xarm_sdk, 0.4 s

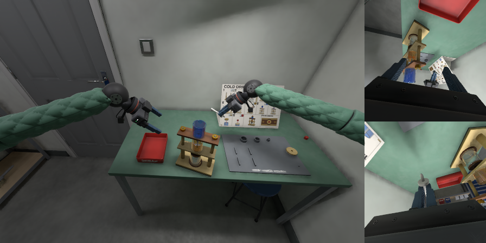R 767 -307 209, 19 58 -79, -95 31 0, 7. L 639 39 280, 9 -65 -75, 99 -4 14, 93. Base. Camera 147 -12 686, 76 -9 -64, -12 -99 0
right.set_servo_cartesian([766.9, -307.0, 208.8, -179.7, 37.7, -107.6])
right.set_gripper_position(51)
left.set_servo_cartesian([639.0, 38.5, 280.0, 169.2, 39.9, 81.0])
left.set_gripper_position(720)
base.move(0.0, 0.0, 0.0)

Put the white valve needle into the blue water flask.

right.set_servo_cartesian([772.8, -215.3, 194.2, -175.4, 45.7, -97.7])
right.set_gripper_position(33)
left.set_servo_cartesian([684.9, 20.4, 265.5, 168.9, 40.3, 81.2])
left.set_gripper_position(658)
